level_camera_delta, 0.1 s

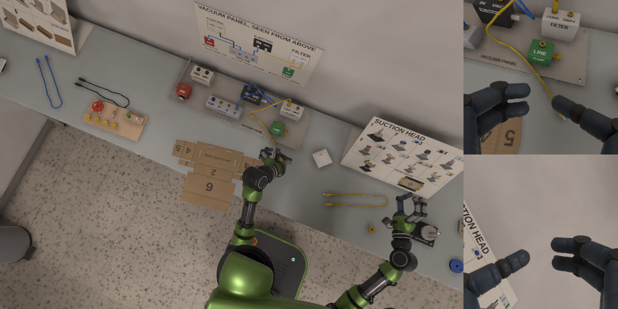R 648 1114 113, 20 -51 84, 8 -84 -54, 22, tips 0 -20 129, 12 19 131, -12 19 131. L 191 1311 316, 14 71 69, 97 2 -22, 23, tips 0 20 130, 12 -19 130, -12 -19 131. Base. Camera 1438, 0 97 23, 100 0 0

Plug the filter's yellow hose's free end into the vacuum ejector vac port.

R499500501500500500500t500500501i500500500m500500500 L499500500500500500501t500500500i500500500m500499500 B500470500
